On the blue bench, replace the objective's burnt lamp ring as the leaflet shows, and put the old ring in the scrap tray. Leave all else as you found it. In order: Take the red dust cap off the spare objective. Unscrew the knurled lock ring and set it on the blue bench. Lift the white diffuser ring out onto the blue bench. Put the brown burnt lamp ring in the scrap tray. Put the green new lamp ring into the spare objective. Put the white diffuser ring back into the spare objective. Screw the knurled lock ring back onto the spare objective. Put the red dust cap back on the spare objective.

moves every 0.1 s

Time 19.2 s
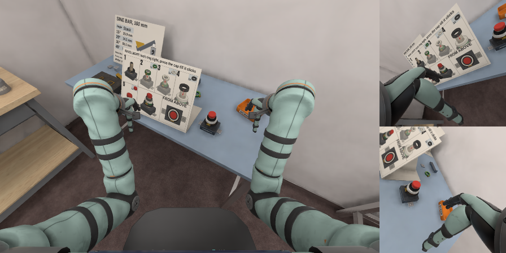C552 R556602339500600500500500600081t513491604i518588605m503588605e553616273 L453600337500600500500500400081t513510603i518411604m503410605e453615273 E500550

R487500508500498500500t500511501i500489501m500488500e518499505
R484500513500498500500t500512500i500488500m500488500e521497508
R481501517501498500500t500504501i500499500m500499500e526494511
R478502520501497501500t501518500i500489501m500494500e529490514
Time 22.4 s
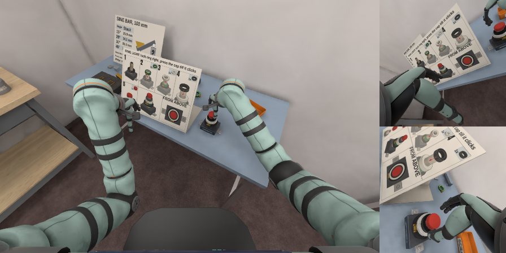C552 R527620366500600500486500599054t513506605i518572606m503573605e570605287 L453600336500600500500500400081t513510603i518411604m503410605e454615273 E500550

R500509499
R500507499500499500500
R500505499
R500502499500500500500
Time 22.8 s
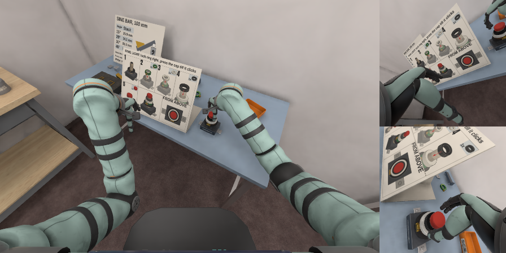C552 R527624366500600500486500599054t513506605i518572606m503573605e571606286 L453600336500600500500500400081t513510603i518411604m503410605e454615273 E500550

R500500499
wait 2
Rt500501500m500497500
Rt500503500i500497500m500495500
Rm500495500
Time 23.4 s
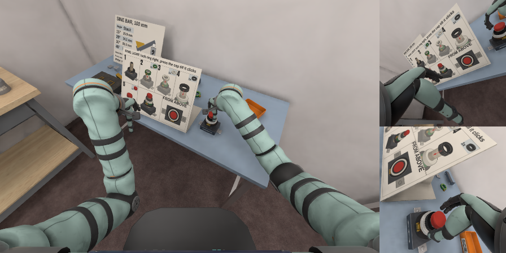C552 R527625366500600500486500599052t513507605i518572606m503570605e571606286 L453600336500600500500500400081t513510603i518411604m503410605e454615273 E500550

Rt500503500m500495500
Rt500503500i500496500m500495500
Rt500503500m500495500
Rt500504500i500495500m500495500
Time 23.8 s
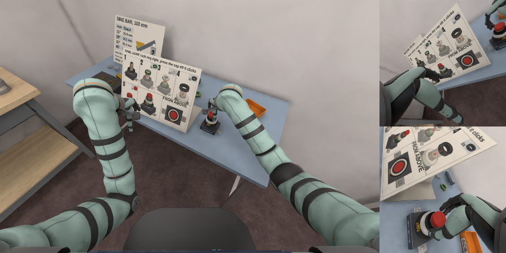C552 R527625366500600500486500599043t513510605i518567606m503564605e571606286 L453600336500600500500500400081t513510603i518411604m503410605e454615273 E500550

Ri500494500m500495500
Rt500504500i500494500m500495500
Rt500505500i500493500m500495500
Ri500493500m500499500
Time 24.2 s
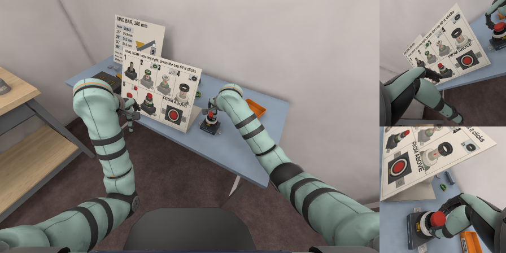C552 R527625366500600500486500599033t513514605i518561606m503560606e571606286 L453600336500600500500500400081t513510603i518411604m503410605e454615272 E500550

Rt500505500i500498500
Rt500506499i500499499
Rt500508499i500492498m500496499
Rt501519495i499483495m500491497
Rt503530489i499475491m500487495
Rt503532487i499474490m501487495
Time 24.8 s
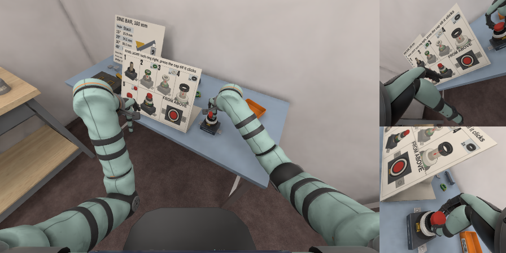C553 R527625366500600500486500599027t513519605i518558606m503558605e571606286 L453600336500600500500500400081t513510603i518411604m503410605e454615272 E500550

Rt504533487
Rm501488496
R499498498
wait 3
R498497498
R498496498
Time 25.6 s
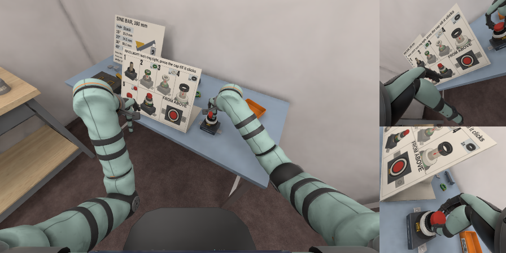C553 R527625366500600500486500599026t512519605i519558606m504558605e571606286 L453600336500600500500500400081t513510603i518411604m503410605e453615272 E500550

R498495498
R499493498
R499493498
R499495499
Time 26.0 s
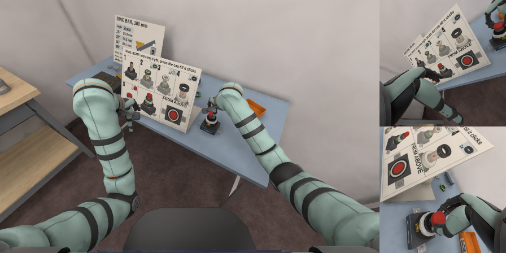C553 R526623366500600500486500599026t512519604i520558606m503558605e571606286 L453600336500600500500500400081t513510603i518411604m503410605e454615272 E500550

R499495499
R500494499
R500495499t506532487
R500495499
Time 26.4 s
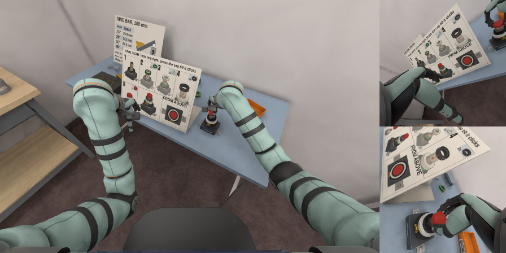C552 R526622366500600500486500599025t512519604i520556605m503558605e570605287 L453600336500600500500500400081t513510603i518411604m503410605e454615273 E500550

R500494499
R500493499
R501493499
R501492499
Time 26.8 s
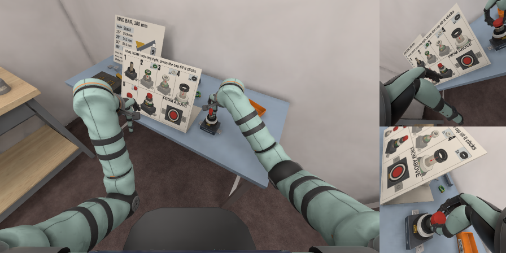C552 R527620366500600500486500599026t514519605i520556605m503558605e570605288 L453600336500600500500500400081t513510603i518411604m503410605e454615272 E500550

R500492499
R499495499
hold
R500498499
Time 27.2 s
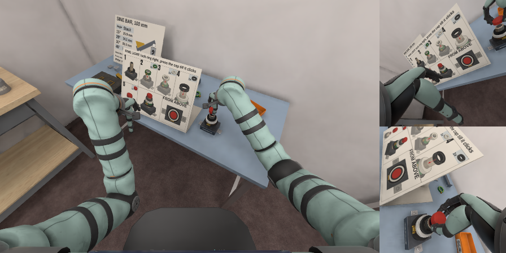C552 R526618366500600500486500599026t514519605i520556605m503558605e570605288 L453600336500600500500500400081t513510603i518411604m503410605e454615272 E500550

hold
R501498499
R505498497
R510498495
R518497493
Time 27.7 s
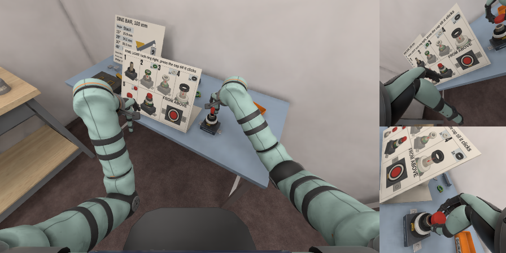C553 R528618365500600500486500599026t514519605i520556605m503558605e571605287 L453600336500600500500500400081t513510603i518411604m503410605e454615272 E500550

R526497490
R533500488
R537502487
R538505487
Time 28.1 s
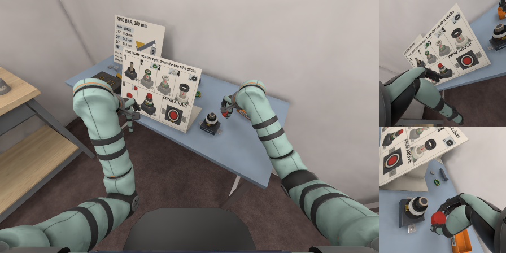C552 R540618361500600500486500599026t514519605i520556605m503558605e580608281 L453600336500600500500500400081t513510603i518411604m503410605e454615272 E500550

R538507487t505533487m501487495
R538509488
R537511489
R534516488
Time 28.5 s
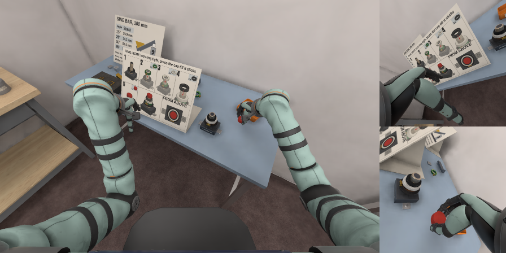C552 R560623356500600500486500599026t515518605i520556605m503557605e591610272 L453600336500600500500500400081t513510603i518411604m503410605e453615273 E500550

R530521487
R525526490
R519530493
R512530495
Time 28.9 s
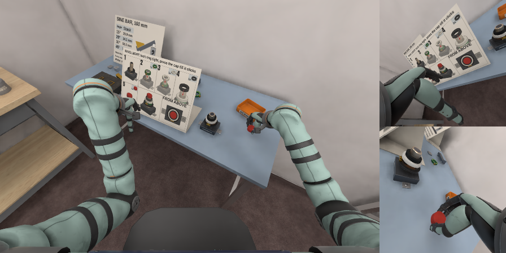C552 R571635352500600500486500599026t515518605i520556605m503557605e597611262 L453600337500600500500500400081t513510603i518411604m503410605e453615273 E500550

R507527496500501499500
R503520497
R501512498
R500505499
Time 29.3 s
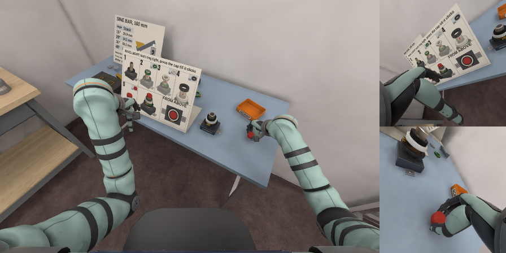C552 R573644351501600500487500599026t516518605i520556605m503557605e597613258 L453600337500600500500500400081t513510603i518411604m503410605e453615273 E500550

Rt501527491i497481494m501490496
Rt500524492i497483494m501491496
hold
hold
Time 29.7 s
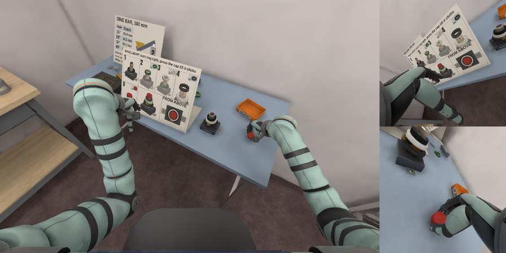C552 R574645351501600500487500599026t516518605i519556605m504557605e596613258 L453600337500600500500500400081t513510603i518411604m503410605e453615273 E500550

hold
hold
R499498499
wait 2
R499499499t500525492i498484495
R499500499
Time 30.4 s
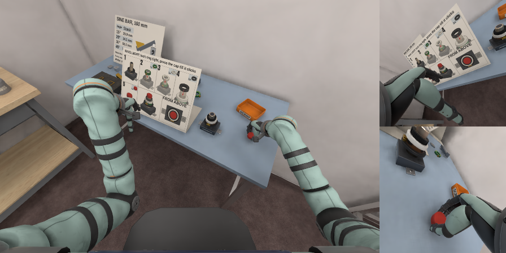C552 R573645351501600500487500599026t515518604i518556605m504557605e596613258 L453600337500600500500500400081t513510603i518411604m503410605e453615273 E500550

R499500499
R499500499
R500500499
R500500499
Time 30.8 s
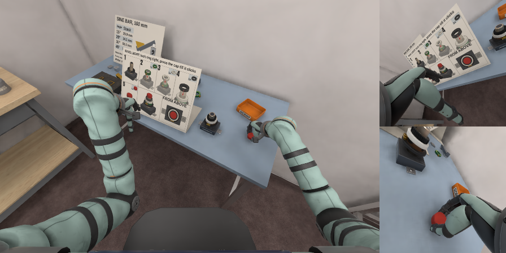C552 R573646351501600500487500599026t514518604i517556605m504557605e596613258 L453600337500600500500500400081t513510603i518411604m503410605e453615273 E500550

R499500499t499525492i500484495m501491497
R499500499
R499500499
R499500499
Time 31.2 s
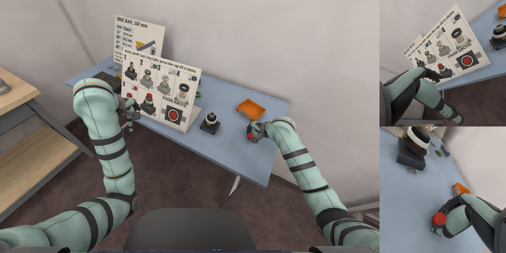C552 R573647351501600500487500599027t512518604i517556605m505558605e596613258 L453600337500600500500500400081t513510603i518411604m503410605e453615273 E500550

R500500499
R500500499
R499500499
R499500499
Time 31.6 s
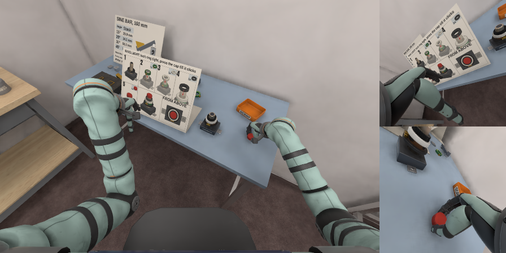C552 R573647351501600500487500599027t512518604i517556605m505558605e596614258 L453600337500600500500500400081t513510603i518411604m503410605e453615273 E500550

R499500499
R499501499t503526492i500483495
R499498499t504531489i500480493m500488496
hold
hold
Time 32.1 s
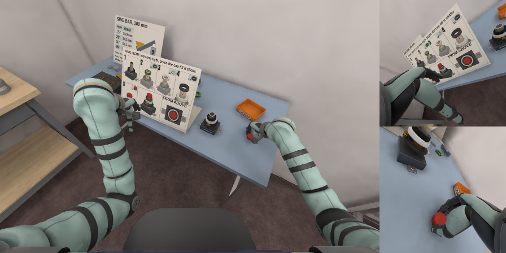C552 R573647351501600500487500599026t512518604i519556606m505558605e596614258 L453600337500600500500500400081t513510603i518411604m503410605e453615273 E500550

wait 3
Rt502518496i498489497m500493498
Rt500502500i500499500m500499500
Rt500499500i500501500m500501500
Rt500499500i501502500m500502500
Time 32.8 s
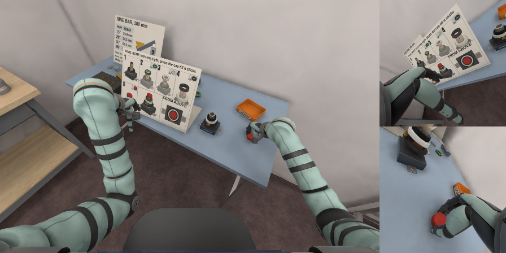C552 R573647351501600500487500599029t511516605i519557606m505559606e596614258 L453600337500600500500500400081t513510603i518411604m503410605e453615273 E500550

Rt500499500i500502500m500502500
Rt500498500i500503500m500503500
Rt501494499i500510499m500507499
Rt501495499i499511499
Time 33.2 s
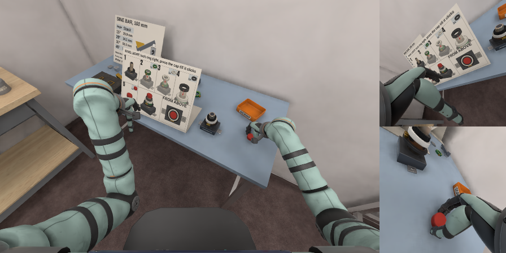C552 R573647351501600500487500599035t512513605i519561606m505562606e596614258 L453600337500600500500500400081t513510603i518411604m503410605e453615273 E500550

Rt501498500i499508500m499504500
Ri499502500
hold
Rt500501500i500498500
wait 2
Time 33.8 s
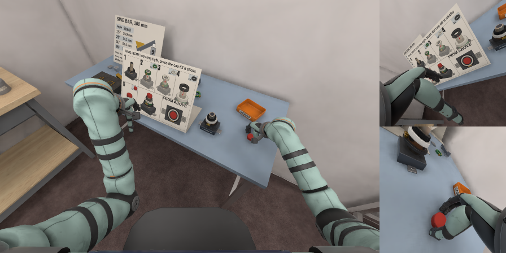C552 R573647351501600500487500599043t512511604i518567605m504567606e596614258 L453600337500600500500500400081t513510603i518411604m503410605e453615273 E500550

R500495499t500495500i500505500m500505500
R500489499t500490500i500510500m500510500
R499481500
R497474500500502500500
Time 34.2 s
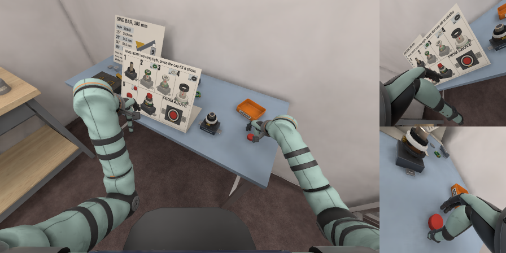C552 R573643351501600500487500599057t512504604i518575605m504574606e597613259 L453600337500600500500500400081t513510603i518411604m503410605e453615273 E500550

R493469501500507501500
R488466503500512500500
R484467505500515500500
R480469506500516500500
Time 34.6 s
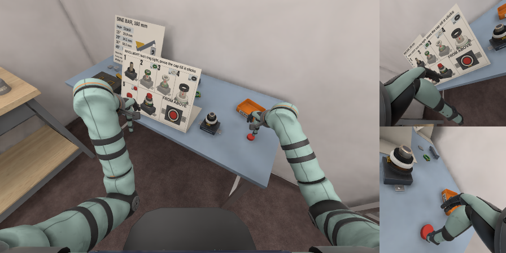C552 R569629353500600500503500600062t512502604i518576605m504576606e592613265 L453600337500600500500500400081t513510603i518411604m503410605e453615273 E500550

R475473508500515499500
R471477509500515500500
R469480509500515500500
R467483509500515499500
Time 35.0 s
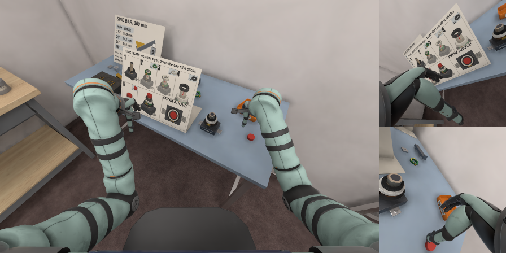C552 R557619357500600500527500596062t512502604i518576605m504576606e577613275 L453600337500600500500500400081t513510603i518411604m503410605e453615273 E500550

R466485509500515499500e467492523
R466487509500515500500e476487523
R468489510500515500500e475485522
R468491510500515500500e469486518
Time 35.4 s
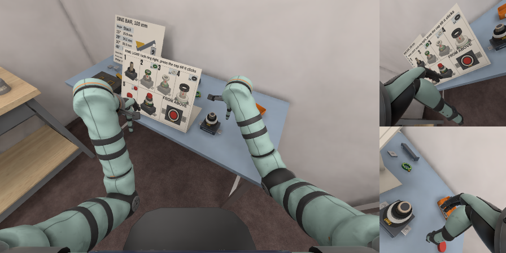C552 R544615361500600500546500589062t512502604i518576605m504576606e564608285 L453600336500600500500500400081t513510603i518411604m503410605e454615273 E500550

R467496510501515500500
R467501509501514500500
R474509505501510500500
R484516502501505500500
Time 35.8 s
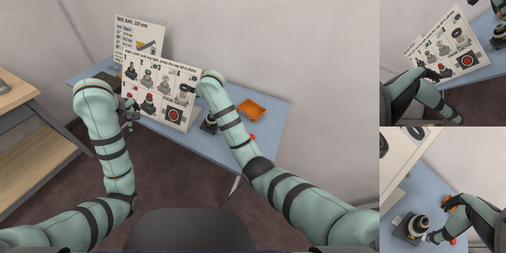C553 R530615365500600500564500577062t512502604i518576605m504576606e550603289 L453600336500600500500500400081t513510603i518411604m503410605e454615272 E500550

R493515501
R498510500500500501500
R500505499
R500500499500500500500
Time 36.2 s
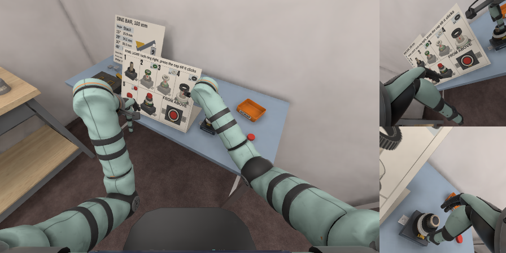C552 R527621366500600500567500575062t512502604i518576605m504576606e550603289 L453600336500600500500500400081t513510603i518411604m503410605e454615272 E500550

hold
hold
hold
hold
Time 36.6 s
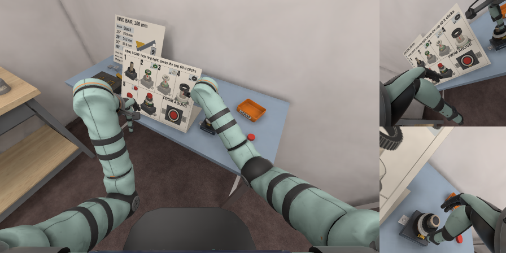C552 R527621366500600500567500575062t512502604i518576605m504576606e550603289 L453600336500600500500500400081t513510603i518411604m503410605e454615272 E500550

R502499498
hold
hold
hold
R501501499t500502500m500499500
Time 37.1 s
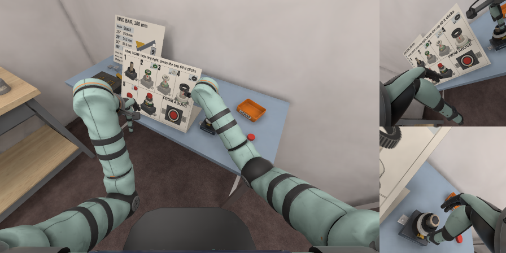C552 R527621366500600500567500575062t512502604i518576605m504576606e550604289 L453600336500600500500500400081t513510603i518411604m503410605e454615273 E500550

R501503499t501510500i500494500m500497499
R500507499t500503500i500498500m500498500
R500511500t500507500i500496500m500498500
R501512500t500499500i500499500m500498500
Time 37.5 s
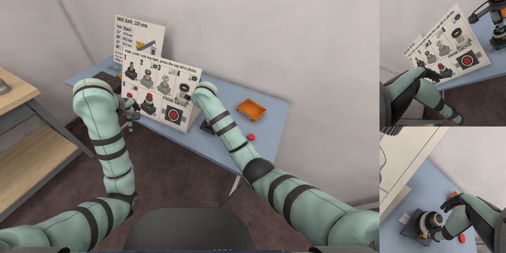C552 R527625366500600500567500575054t513507604i518573605m504574605e551604288 L453600336500600500500500400081t513510603i518411604m503410605e454615273 E500550

R500511499e507500501
R500507499t500498500
R501504499
hold
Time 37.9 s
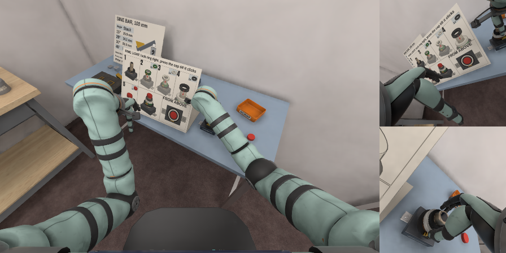C552 R527629366500600500567500575053t513507604i518572605m504573605e553605288 L453600336500600500500500400081t513510603i518411604m503410605e454615272 E500550

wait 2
Rt500505500i500495500m500495500
hold
Rt500505500i500495500m500495500
Rt500504500i500495500m500495500
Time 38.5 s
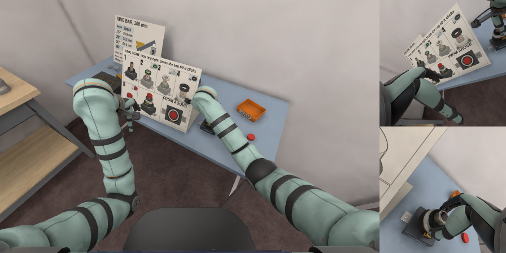C552 R527629366500600500567500575044t513511604i518568605m504568605e553605288 L453600336500600500500500400081t513510603i518411604m503410605e454615272 E500550

Rt500504500i500495500m500495500
Rt500504500i500495500m500495500
Rt500499500i500500499m500495500
Rt500506499i500496499m500499499
Rt501519496i499487497m500495498
Rt502532491i499480495m500491497
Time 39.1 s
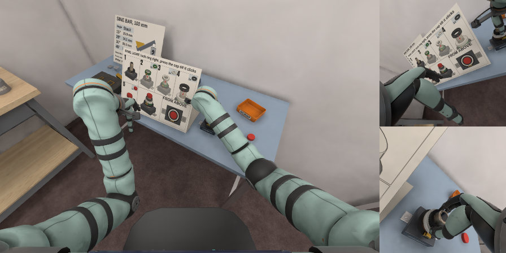C552 R527629366500600500567500575037t513514604i518564605m504563605e553605288 L453600336500600500500500400081t513510603i518411604m503410605e454615272 E500550

Rt503533489i499478494m500490497
Rt503533489i499477494m500488497
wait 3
R501499499500497500500
R500499499500492500500
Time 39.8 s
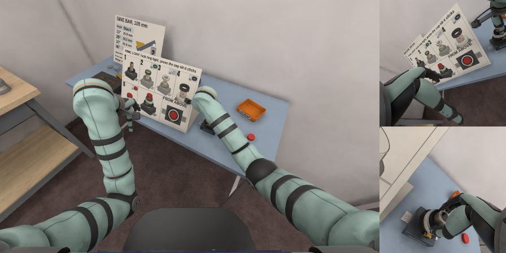C552 R527629366500600500565500576036t513515604i517563605m503563605e554605288 L453600336500600500500500400081t513510603i518411604m503410605e454615272 E500550

R500499499500486500500
R500499499500481500500e528499503
R500499499500475500500
R501499499500470501500
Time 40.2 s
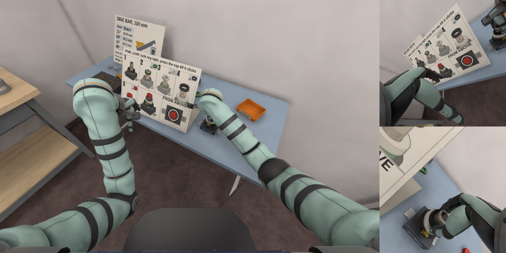C552 R527629366501600500546499589036t514515604i517564605m502563605e564605289 L453600336500600500500500400081t513510603i518411604m503410605e454615273 E500550

R500499499500466501500
R500499499500462500500
R500498499500460500500t501533489
R500498499500459501500
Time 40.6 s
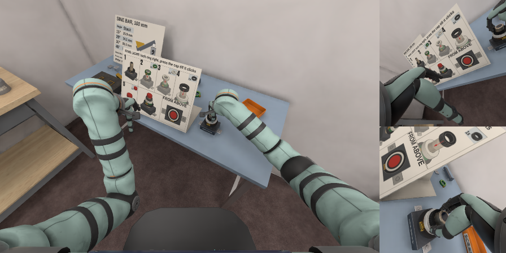C552 R527629366501600501486500599036t514515604i517564605m502563605e580601290 L453599336500600500500500400081t513510603i518411604m503410605e454615273 E500550

R500499499500459501500
R500498499500459500500
R500498499500460500500
R501499499500460501500
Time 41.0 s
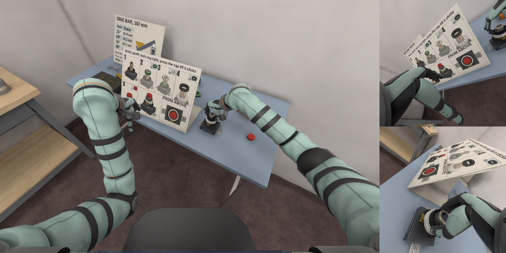C553 R527629366500600501431500572036t513515604i517564605m502563605e588594292 L453599336500600500500500400081t513510603i518411604m503410605e454615273 E500550

R501498499500460501500
R501498499500461500500
R500498499500463500500
R500498499500466500500
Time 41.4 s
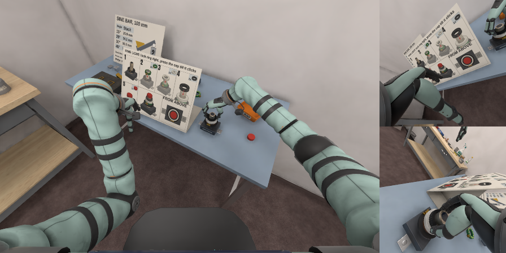C553 R527629366499600501402499521036t513515604i517564605m502563605e584588299 L453599336500600500500500400081t513510603i518411604m503410605e454615272 E500550

R500498499500470500500
R500498499500476500500
R500498499500487500500
hold
